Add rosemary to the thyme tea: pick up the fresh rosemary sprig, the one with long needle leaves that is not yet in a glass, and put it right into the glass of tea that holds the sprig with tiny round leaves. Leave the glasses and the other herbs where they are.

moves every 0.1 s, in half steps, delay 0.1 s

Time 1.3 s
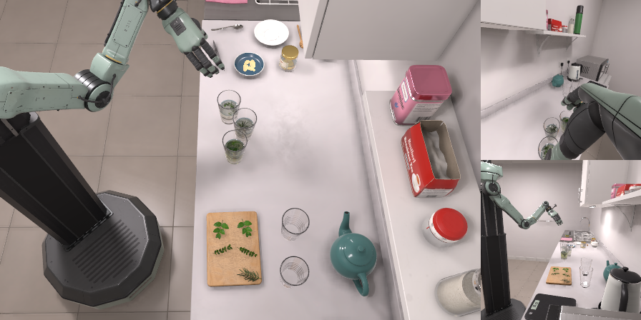C562 R485736468550585516535497407115t519487648i527625649m505626650r484626645e399741432

hold
Rm500498500
Ri497500500m500477498r500488501
Ri495500500m501448482r500451492
Ri493500499m502437455r502431465
Rm502456451r503443438
Rm502482466r504475447
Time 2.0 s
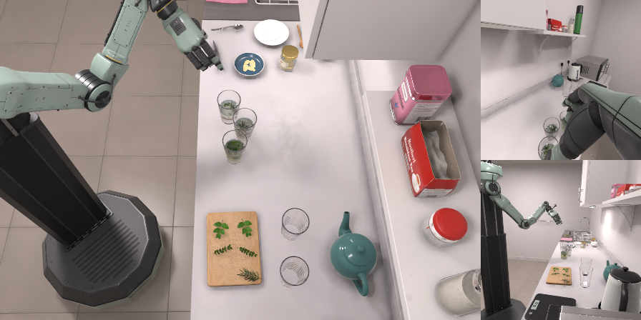C562 R485736468550585516535497407091t519487648i522623649m506570628r483574634e399741432

Rm501496487r501495472
Rm500498492
Ri500501500m500500494
R500502492497498500500t500503501i500497500m500500496
R505508479494496500500t500507501i500493500
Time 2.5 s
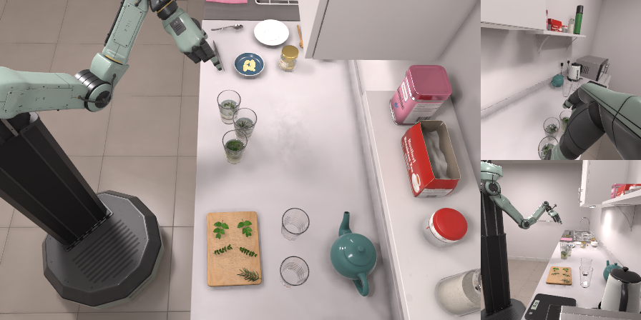C562 R485736468550585516535497407080t520487647i520621650m508552591r487548580e399741432

R510516458492490500500t500510501i500491500
R513522435487486501500t500511500i500491500
R516528418483482500500t500510500i500491500
R519532413480480499500t500510500i500490500
R518534411479480498500t500510500i500489500
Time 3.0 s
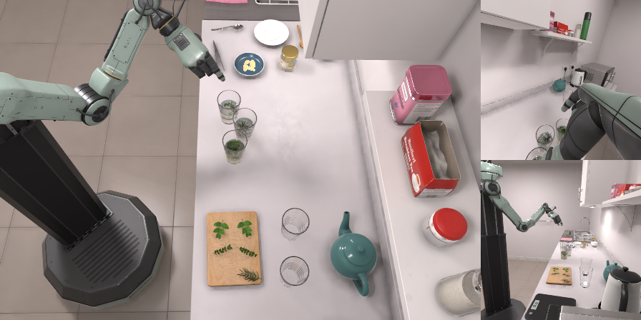C562 R487740457548587513543490411062t520500649i520609650m508553590r487548580e396748422

R518532414479480498500t500511500i500489500
R518532414477480499500t500511500i500489500
R518532414477480499500t500510500i500490500
R516532416479480498500t500510500i500495500
R518532417479480498500t500499500
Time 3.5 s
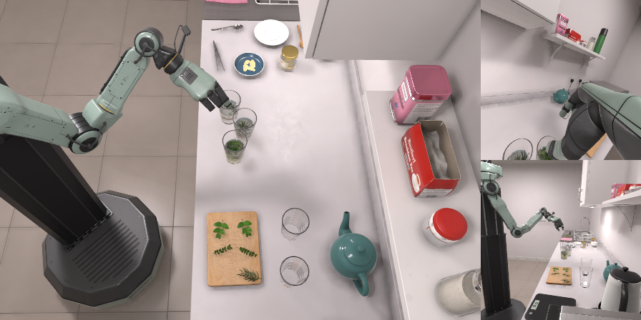C562 R493750430546589504562471427035t520518649i520590650m508553589r487548580e389759404

R516534418477480499500t500507499i501489498m500500498r500501498
R516534418477478499500t500501500i500498500m500500501r500500499
R516534418477478499500t500504500i499501500m500500501
R516532418477478499500t500507499i500496499m500501500
R516532421477478499500t500502500i500501500m500501500r500500501
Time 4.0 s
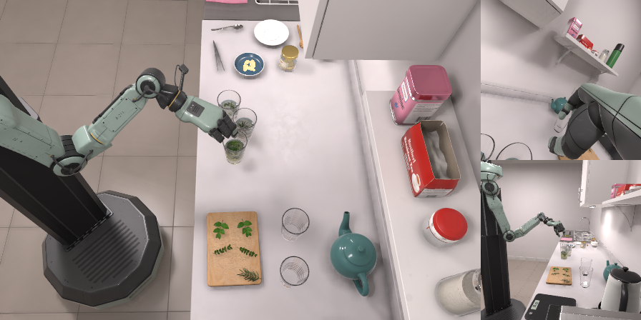C562 R498759407546589494575458449026t520524649i520585650m508552590r487548579e379765389

R515532423476478498500m500500501
R515532425476476498500i499504501m500499501
R515534425476476498500
R515534425476478498500
R515534428477476499500
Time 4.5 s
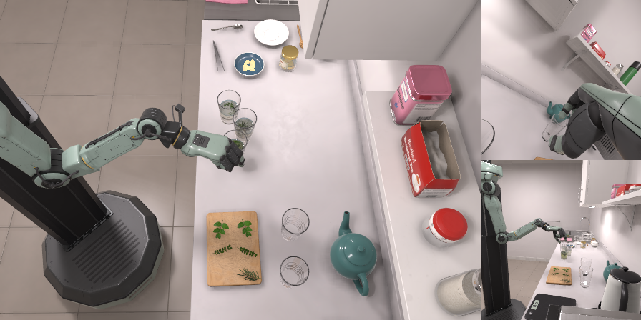C562 R502767388547587486583451474024t520526649i520586650m508552590r487548580e370767380

R514532431477476499500
R513532432475476499500
R513530435475476499500
R511530439477478499500
R511528442477478499500
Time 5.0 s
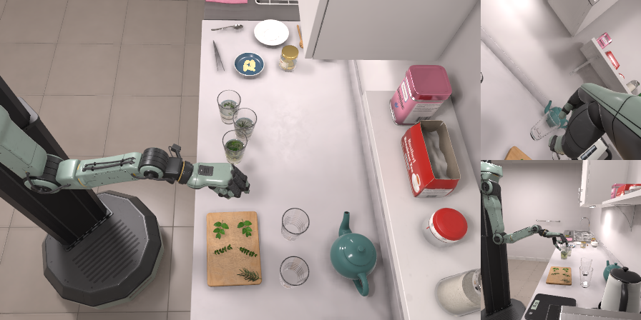C562 R506777366552582477585448509024t520526649i520586650m508552590r487548580e367768376

R510526446477478499500
R508524448477478499500
R510524449477478499500
R510524449477478499500
R508528451476476501500
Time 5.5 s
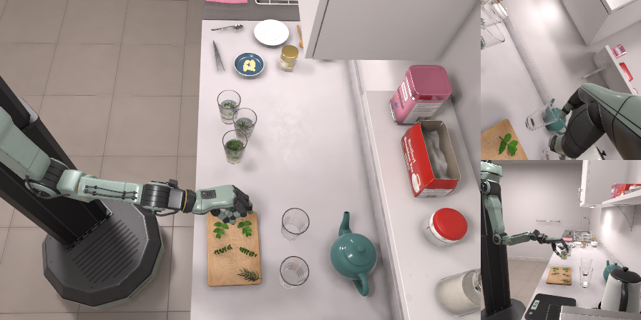C562 R509784351558576472580453537024t520526649i520586650m508552590r487548580e371767373

R508528451473476501500
R508528451473476501500
R508528454474474502500
R508526456474474502500
R507524458475476499500
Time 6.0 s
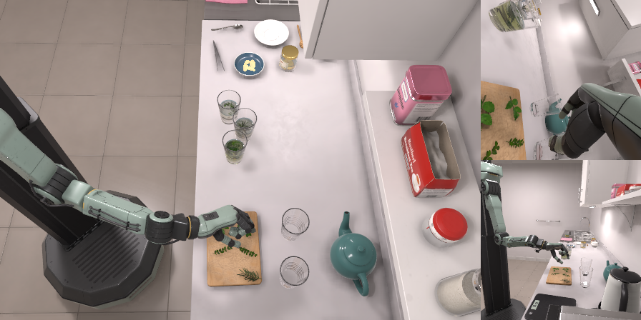C562 R512791338565569469568466565024t520526649i520586650m508552590r487548580e377765367

R505524459475476499500
R505524462474474502500
R505524465474474502500
R505522468473476501500
R505522470473476501500
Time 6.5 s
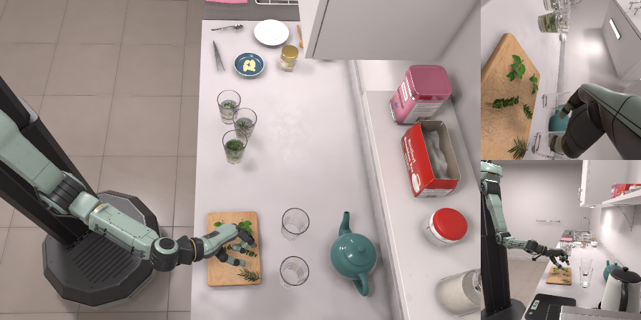C562 R514797328572562469552482584024t520526649i520586650m508552590r487548580e386762359

R505522470476476501500
R505534465484484501500
R507546458
R507542466
R503528483
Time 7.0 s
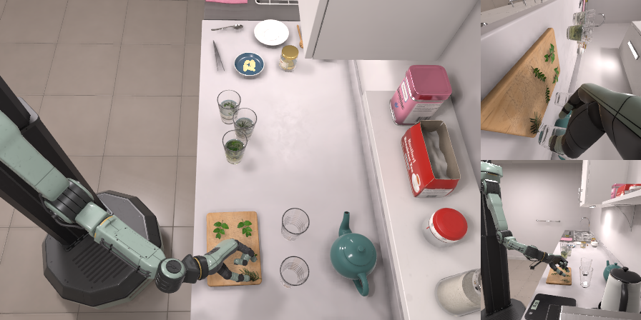C562 R516806318578556472534500594024t520526649i520586650m508552590r487548580e393757351

R499514496
R500504500
hold
R500500500
R500502500t500502500i500498500
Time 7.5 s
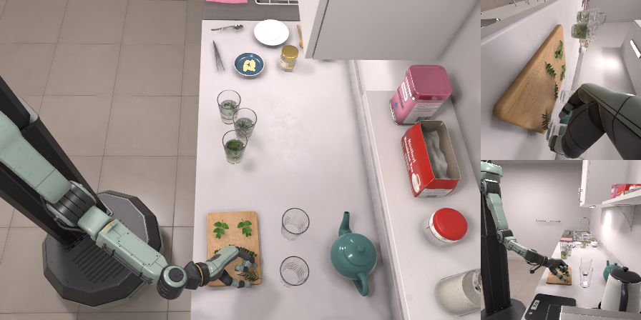C562 R516810315577556471535500594024t520526649i520586650m508552590r487548580e395756350

R500516503
R498530507t500510498i501491498m500500498r500500498
R497532506t500502500i500497500m500501500r500500499
R499522501t500504499i500495499m500501500
R500512500t500497501i500502501r500500501
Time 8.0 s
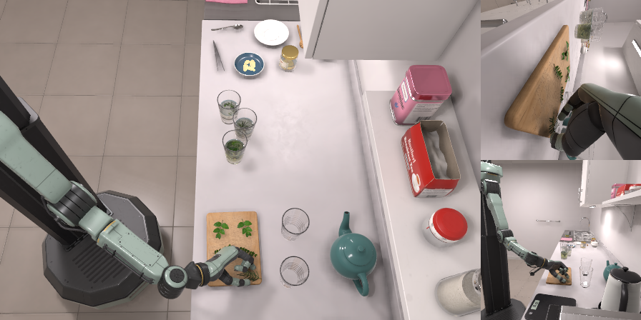C562 R516815316577557471535500594015t520532648i520580649m508552589r487548579e396756349

Rt500498501
Ri500502501
R499504501i500502500
Rt500502500i500500501
R499502501t500506500i500496500
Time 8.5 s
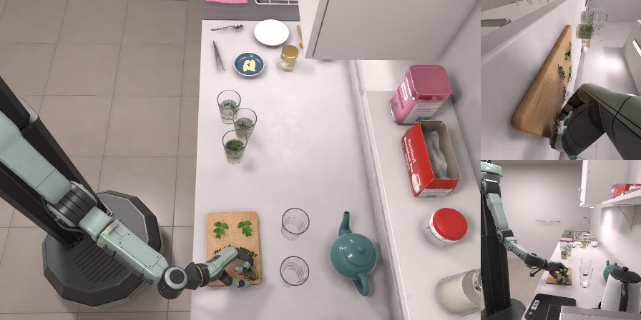C562 R516816316578556471535500594018t519529649i520581650m508553589r487548580e396756349

R499500501t500506500
R500500500t500505500i501493500
Rt500505500
Rt500500499i501496500
Rt500503499i500496499m500500499r500500499
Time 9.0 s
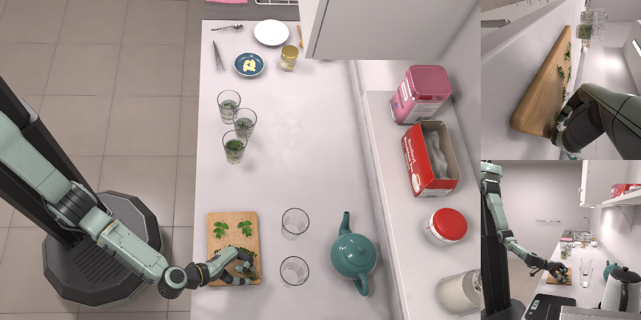C562 R516816316577556472535500594011t519535649i520578651m508553589r487548580e396756349

Rm500500498r500500498
Rt500505500i501495499m500500497r500500497
hold
hold
R500500500
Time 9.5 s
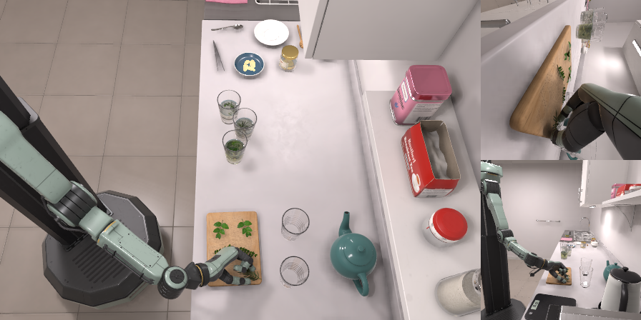C562 R516816316577556472535500594010t519536649i520577651m508553586r487548577e396756349

R501492501m500499499r500501499
R500478506
R498460516
R495446532
R493438556
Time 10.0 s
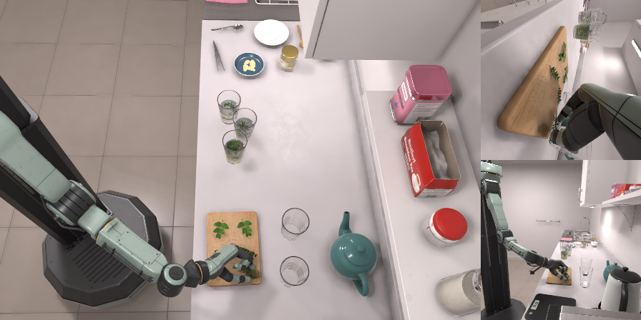C562 R516813317577557471535500594010t519536649i521577651m508552585r487549576e394757351

R494438575
R491446586
R491452592
R491458595
R489462596
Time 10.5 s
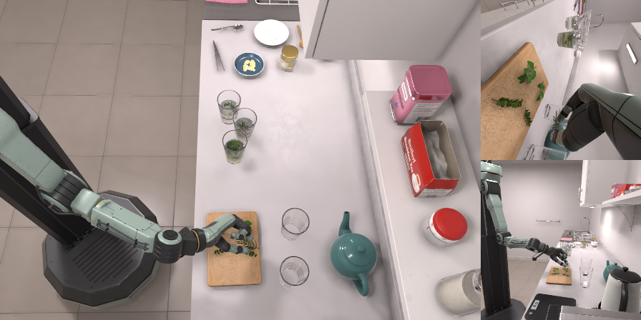C562 R513796338577557471535500594010t519536649i521577651m508552585r487549576e384763363

R488468597500498500500
R489470599
R489472599
R488474600
R489476599504500507500
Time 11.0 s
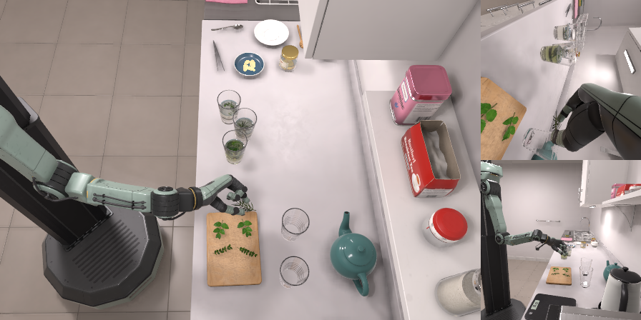C562 R510787365577557471535501594010t519536649i521577651m508552585r487549576e376766372

R490474597508500517500
R493476597509498521500
R493478597509498521500t501504499m500500499
R492480599508498523500
R492480599509498524500
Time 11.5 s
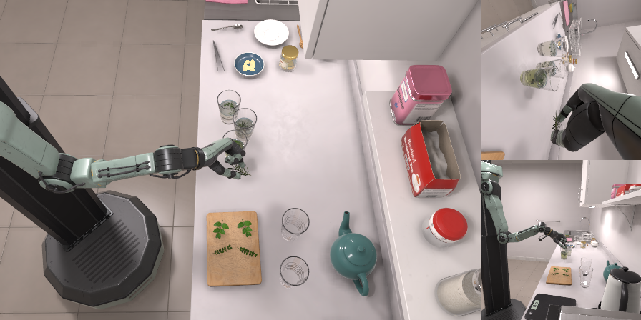C562 R507781392568569474535500594010t519536649i521577651m508552585r487549576e379765377

R492482599509500524500
R493484597511500523500
R493486597511500523500
R493486597511498526500
R493488597511498526500
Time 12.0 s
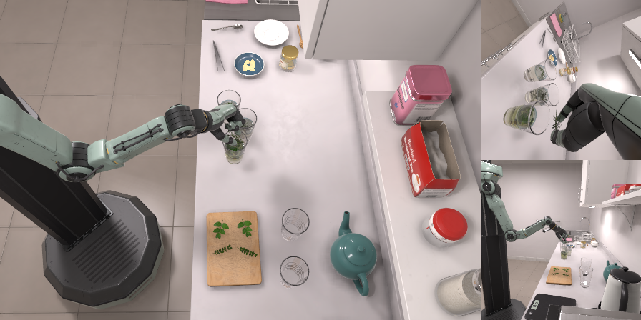C562 R504777420551584481535500594010t520536649i521577651m508552585r487549576e392761385

R493490597511500526500
R493494595511500529500
R495496590512498530500
R496498586513498531500
R498502579513500531500
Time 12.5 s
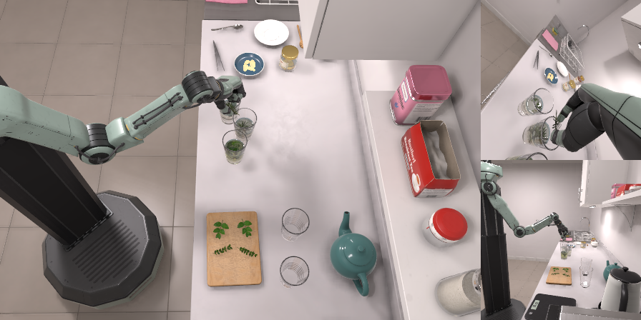C562 R501776446527596489535501594010t520536649i521577651m508552585r487549576e406753395

R498506565513500529500
R499508545512500524500
R501506527508500517500
R501504513505500511500
R500502506
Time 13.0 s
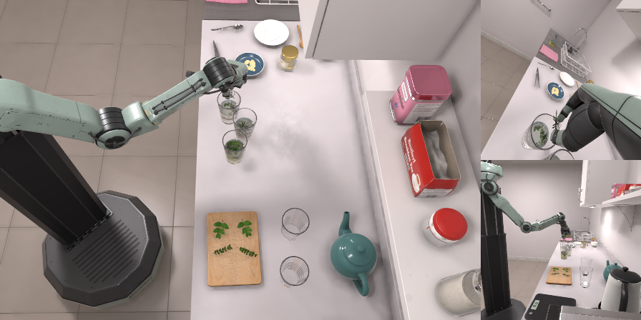C562 R500777462503600498534501594010t520536649i521577651m508552585r487549576e417744402

hold
hold
hold
R499510499
R500520500
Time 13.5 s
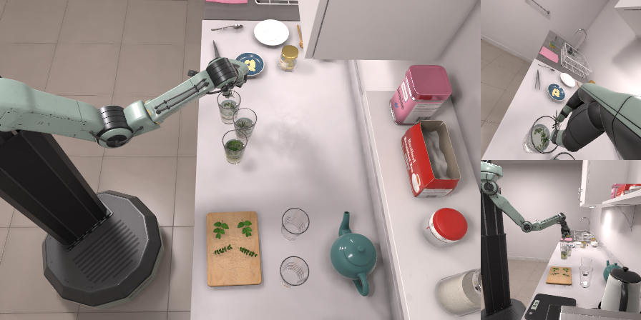C562 R500777464500600499534501594010t520536649i521577651m508552585r487549576e417743402

R499532501
R499540501
R499544501
R499542501
R499532501
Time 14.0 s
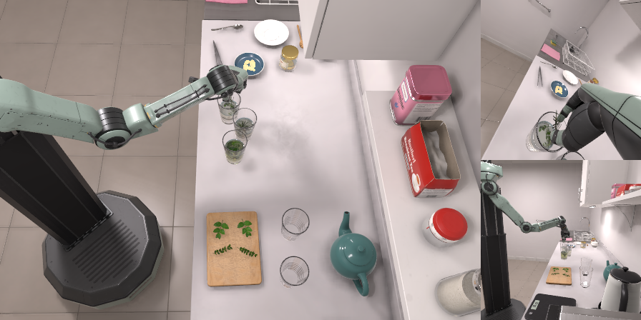C562 R499787464500600499534501594010t520536649i521577651m508552585r487549576e416745402

R500522500
R500510500
hold
hold
Rt501503499i500497499
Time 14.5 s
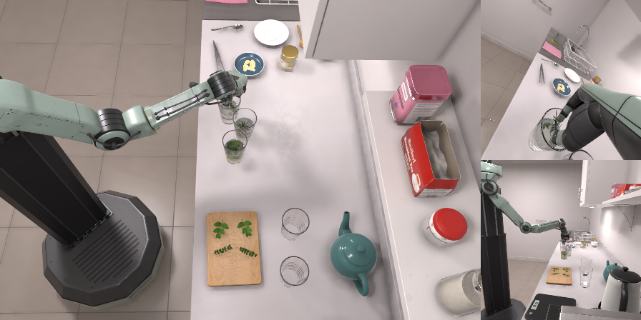C562 R499792464500600500534501594010t520536649i521577651m508552585r487549576e415745402

Rt500501500i500499500
Rt500499500i500501500
hold
Rt500499500i500501500
Rt500499500i500501500
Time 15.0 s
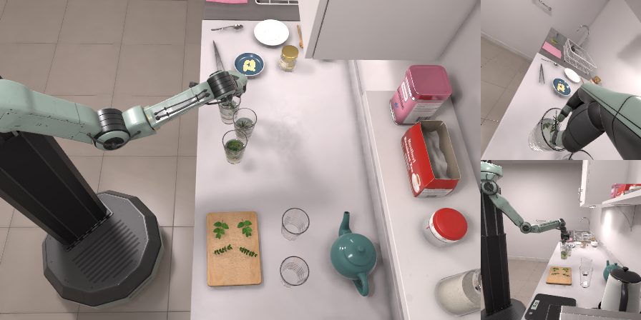C562 R499792464500600500534500594012t520534649i521578651m508552585r487549576e415745402

Rt500497500i500504500
Rt500495500i499505500m500500502r500500501
Rt500497499i499503499m500500503r500499503
hold
Ri500500499m500500503
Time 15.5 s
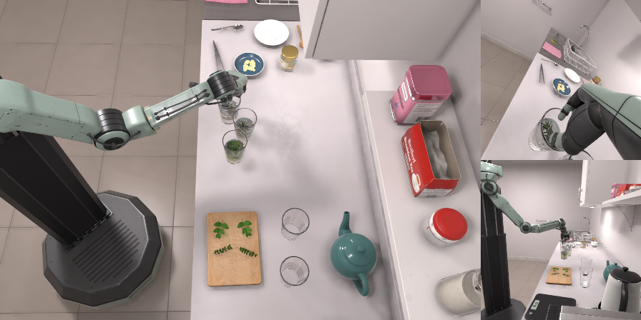C562 R499792464500600500534500594017t520530649i520582650m508552587r487549578e415745402

Rr500500501
R500498500t500501500i500499500r500500501
R499484499
R499466499500500497500
R496456498496500487500
R489454500491500479500
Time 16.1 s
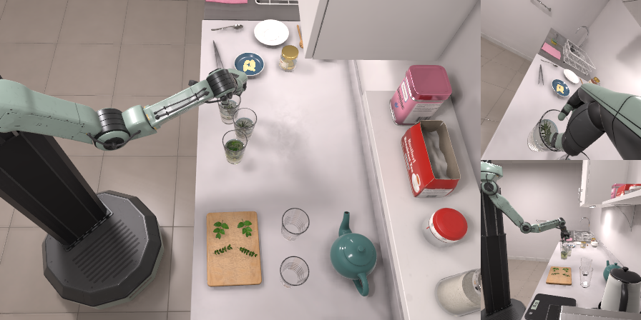C562 R499789464500600500534500594016t520531648i520581650m508552589r487548579e415745402

R484456498489500471500
R484460498488500470500
R483464497488500470500
R482466495488500470500
R480472494488500470500
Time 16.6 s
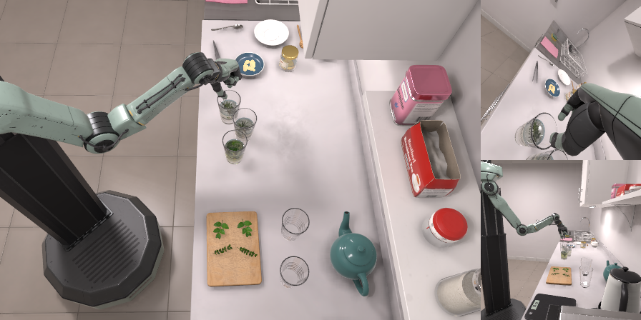C562 R497776463526596491535500594016t520531648i520581650m508552589r487548579e405752402

R478474494488500470500
R476476492487500469500
R475476491487500469500
R473480489488500467500
R472484488489500469500
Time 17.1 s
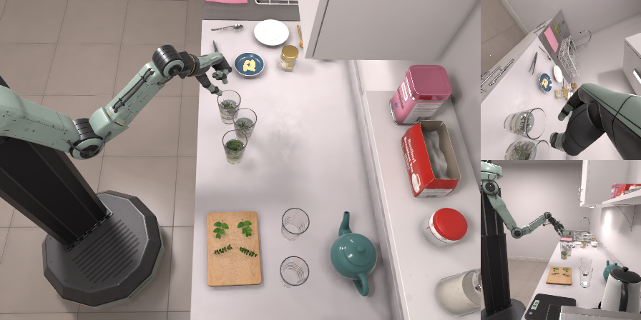C562 R492768460553583480535500594016t520531648i520581650m508552589r487548579e392759401

R472488488488500470500
R473490489488500473500
R479494492492500480500
R486496494495500486500
hold
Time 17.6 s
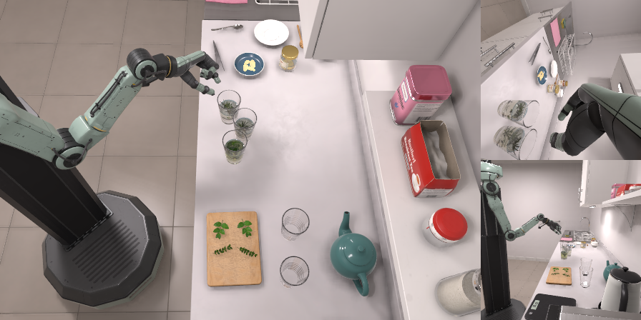C562 R486764457571565474534500594016t520531648i520581650m508552589r487548579e378764395

hold
R500500500
hold
hold
hold
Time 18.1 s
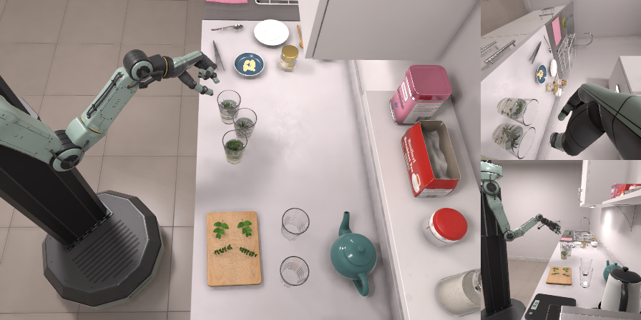C562 R485764457574562473534500594016t520531648i520581650m508552589r487548579e376765394

hold
hold
hold
hold
hold
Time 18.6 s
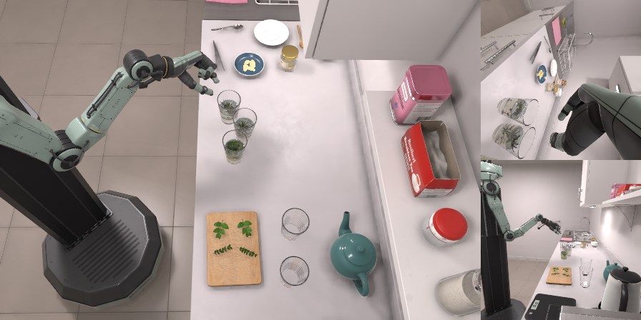C562 R485764457574562473534500594016t520531648i520581650m508552589r487548579e376765394

done
